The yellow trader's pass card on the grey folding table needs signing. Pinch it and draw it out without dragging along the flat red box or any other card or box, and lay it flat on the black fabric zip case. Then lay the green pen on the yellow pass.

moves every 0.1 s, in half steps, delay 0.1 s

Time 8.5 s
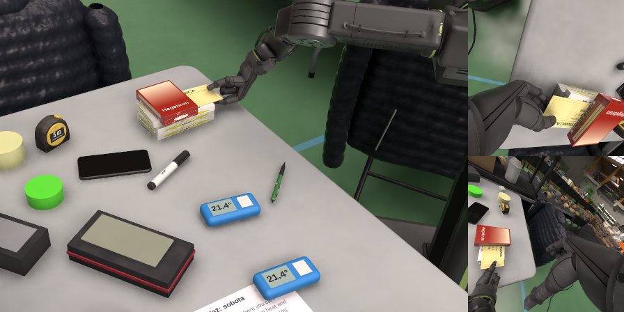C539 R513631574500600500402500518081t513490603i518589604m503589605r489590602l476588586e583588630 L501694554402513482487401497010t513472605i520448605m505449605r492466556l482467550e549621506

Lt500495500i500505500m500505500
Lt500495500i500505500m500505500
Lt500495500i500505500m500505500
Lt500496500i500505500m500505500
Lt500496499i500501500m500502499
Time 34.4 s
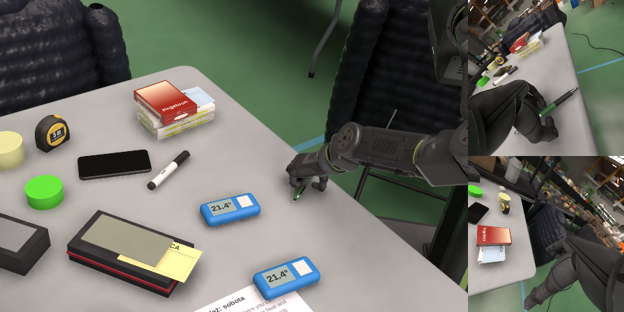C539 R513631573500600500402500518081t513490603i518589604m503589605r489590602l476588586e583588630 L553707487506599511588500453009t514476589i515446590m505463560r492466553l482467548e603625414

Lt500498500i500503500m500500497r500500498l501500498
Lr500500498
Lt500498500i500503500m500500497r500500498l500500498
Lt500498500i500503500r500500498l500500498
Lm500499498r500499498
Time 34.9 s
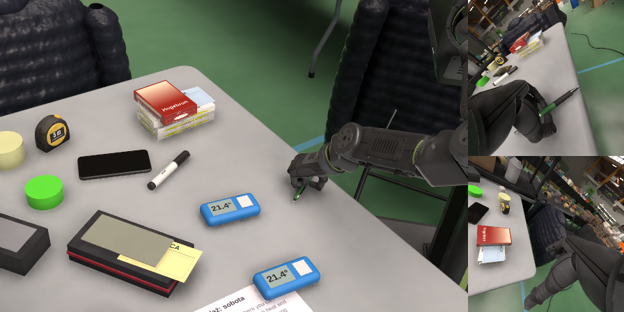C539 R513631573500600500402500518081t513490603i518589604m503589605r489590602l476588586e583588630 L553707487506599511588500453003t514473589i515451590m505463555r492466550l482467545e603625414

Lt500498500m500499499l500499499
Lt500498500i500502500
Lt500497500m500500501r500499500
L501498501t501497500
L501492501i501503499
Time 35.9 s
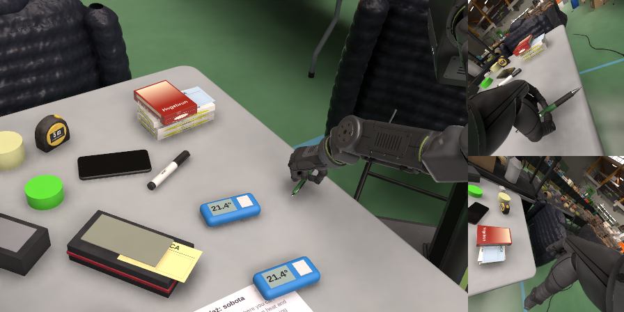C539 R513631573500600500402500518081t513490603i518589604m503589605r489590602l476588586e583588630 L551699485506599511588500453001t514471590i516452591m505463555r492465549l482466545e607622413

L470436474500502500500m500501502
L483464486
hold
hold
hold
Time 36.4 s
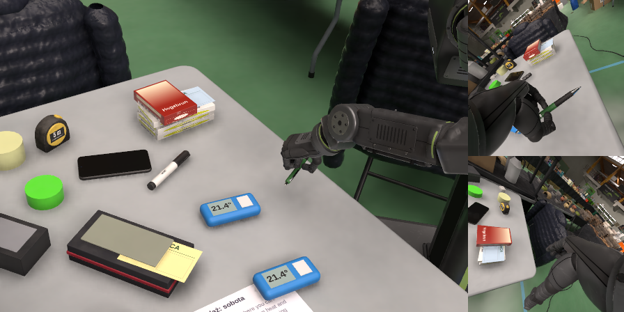C539 R513631573500600500402500518081t513490603i518589604m503589605r489590602l476588586e583588630 L547691482506599511588500452001t514471590i516452591m505464557r492465550l482466545e610620412

L488494489500488500500
L473488474500476500500
L452482457500464500500
L439480448499458501500
L432480441499454501500
L429482438499454501500
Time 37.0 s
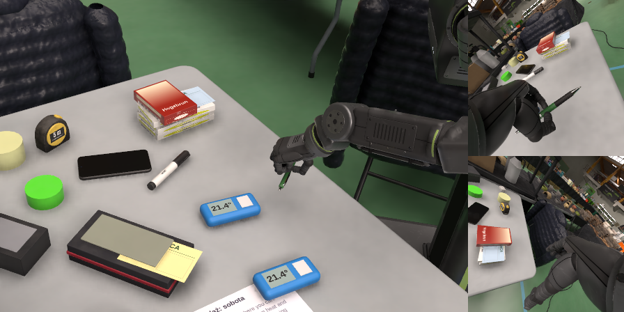C539 R513631573500600500402500518081t513490603i518589604m503589605r489590602l476588586e583588630 L538689474504599512596500472001t514471590i516452591m505464557r492465550l482466545e610620412

L428484437500452500500
L428486437500452500500t500497499i500503499
L428488437499452501500m500499499
L428490437499452501500t501496499
L426492438497454500500i501504499m500499498r500500499l500500499
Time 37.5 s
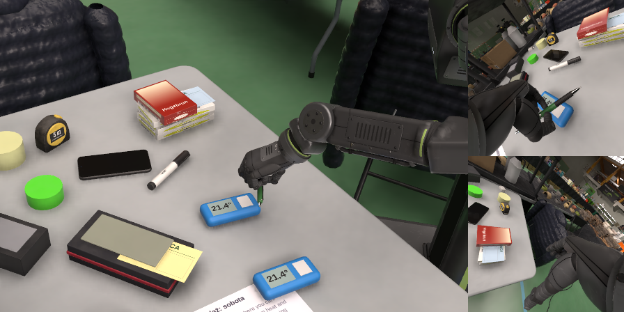C539 R513631573500600500402500518081t513490603i518589604m503589605r489590602l476588586e583588630 L522686460500599513600500507001t514471590i515452591m505463557r492465550l482466545e604621414

L426494438497454500500
L426496438499452501500
L428498437499452501500t500496498m500500499r500500499
L428498437499452501500e444506521
L428500437497452500500
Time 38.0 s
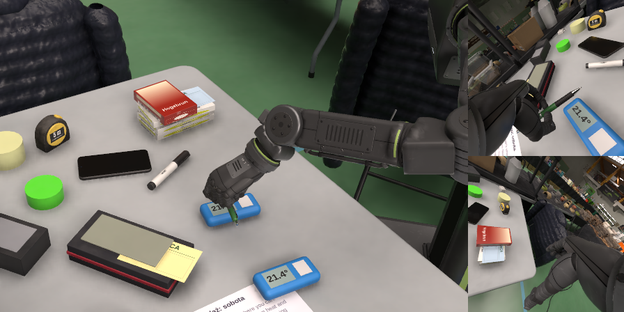C539 R513631573500600500402500518081t513490603i518589604m503589605r489590602l476588586e583588630 L506686446496599512591499541000t515471590i516453592m505463555r492465549l482466544e595623417

L426504438496452502500
L428508439496452502500
L428514439499454501500
L432520441499454501500
L441526449499458501500
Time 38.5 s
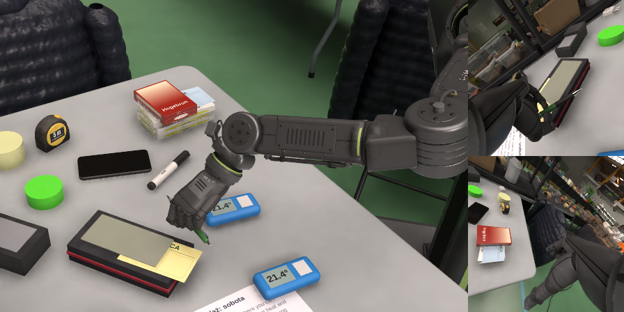C539 R513631573500600500402500518081t513490603i518589604m503589605r489590602l476588586e583588630 L490688432492599510572499569000t514470590i516453592m505463554r492465548l482466544e581626425

L452530460496462502500
L468532472496476502500
L484530485
L493526493499496501500
L499520499t501497499i500504498
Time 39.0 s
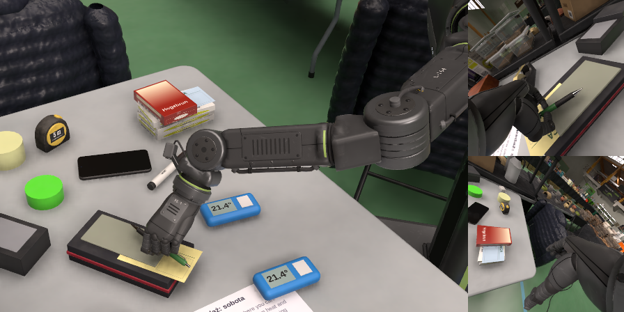C539 R513631573500600500402500518081t513490603i518589604m503589605r489590602l476588586e583588630 L482694424491599507556499583000t514470590i516453592m505463554r492465548l482466544e572630432

L501512501t501498499i500503498m500500501r500500501
Lm500500502l501500501
Lr500500502
hold
hold
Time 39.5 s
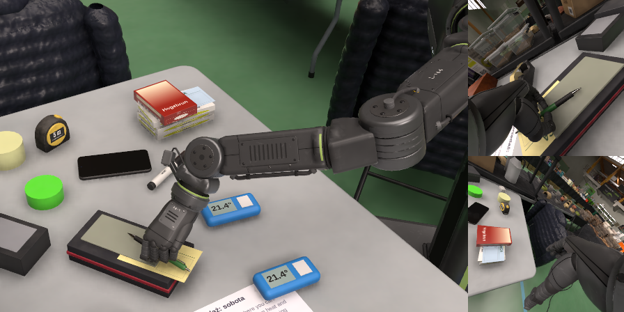C539 R513631573500600500402500518081t513490603i518589604m503589605r489590602l476588586e583588630 L481697424490599507556500583001t515471590i515453591m505463556r492465550l482466545e572630432

Lt500499500i500501500
Lt500500501i500501500r500500499
Lt500501500i500499500
Lt500502500i500498500
Lt500503499i500497499
Lt500503500i499497500
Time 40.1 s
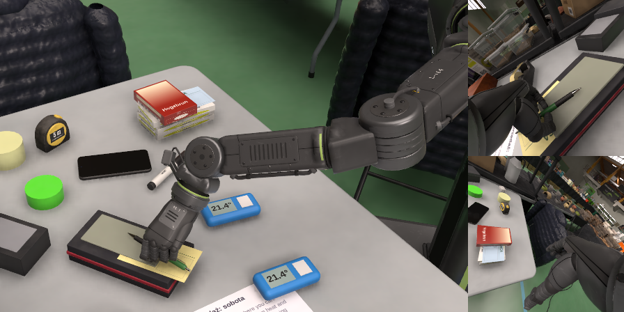C539 R513631573500600500402500518081t513490603i518589604m503589605r489590602l476588586e583588630 L481697424490599507556500583003t514473590i515451592m505463556r492465550l482466545e572630432

Lt500508500i499491500m500501502r500500502l500500501
Lt500507501i499491500m500501504l500501502
Lm500500504l500502503
Lm500500504r499500502
Ll500501502
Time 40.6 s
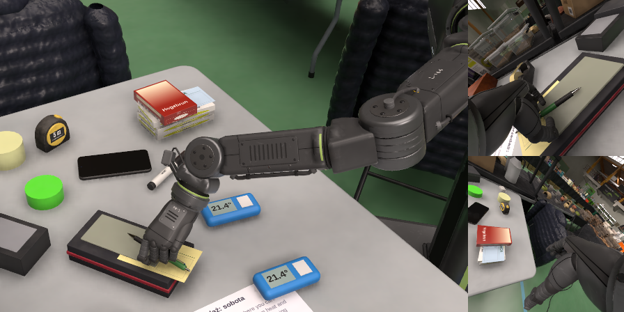C539 R513631573500600500402500518081t513490603i518589604m503589605r489590602l476588586e583588630 L481697424490599507556500583016t514480591i514441591m505463560r492465552l482467548e572630432

Lr500500502
Lt499501499l500500501
hold
L504490501r500500501l500499501
L504476501
L510454504r500501501
L520434508
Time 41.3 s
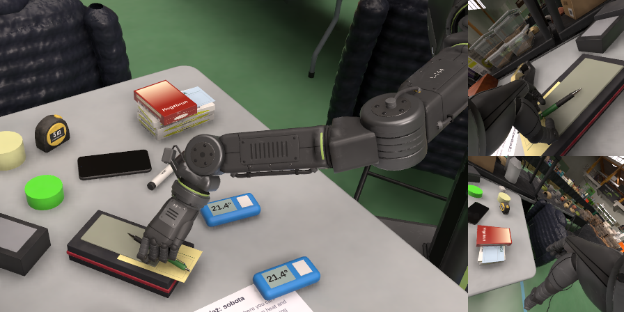C539 R513631573500600500402500518081t513490603i518589604m503589605r489590602l476588586e583588630 L482693425490599507556500583017t514481590i514440591m505463562r492465555l482467550e573629431

L537420516r500501501
L553412523
L569414530
L579420534
L577432535
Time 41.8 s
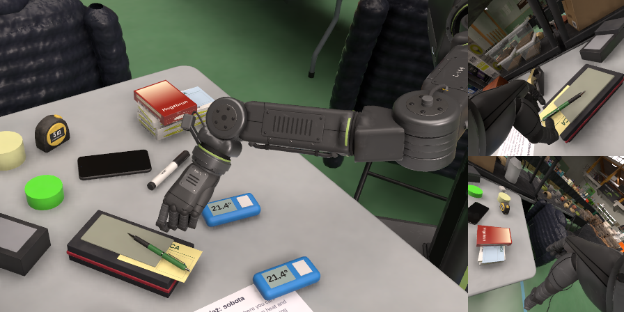C539 R513631573500600500402500518081t513490603i518589604m503589605r489590602l476588586e583588630 L493676429489599507556500583017t514481590i514440591m505463562r492466555l482467550e583623423

L567448531
L549466521
L527482512
hold
hold
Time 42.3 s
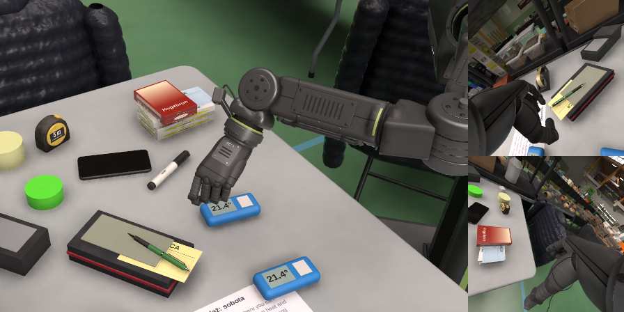C539 R513631573500600500402500518081t513490603i518589604m503589605r489590602l476588586e583588630 L502669433490599507556500583017t514481590i514440591m505463562r492466555l482467550e590621419

hold
hold
hold
hold
hold
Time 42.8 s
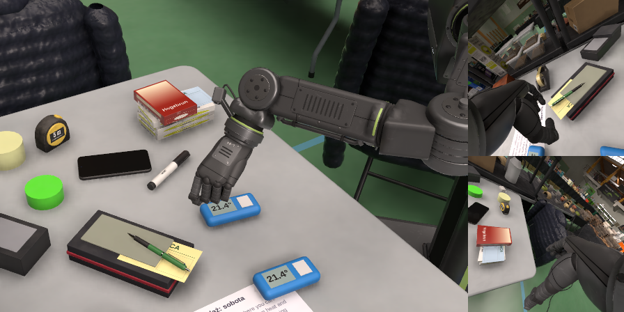C539 R513631573500600500402500517081t513490603i518589604m503589605r489590602l476588586e583588630 L502669433490599507556500583017t514481590i514440591m505463562r492466555l482467550e590621419

hold
hold
hold
hold
hold
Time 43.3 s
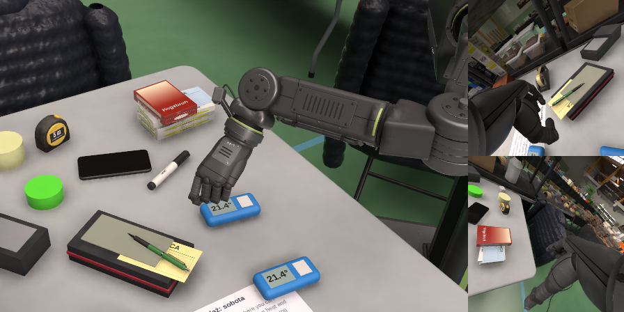C539 R513631573500600500402500518081t513490603i518589604m503589605r489590602l476588586e583588630 L502669433490599507556500583017t514481590i514440591m505463562r492466555l482467550e590621419

done
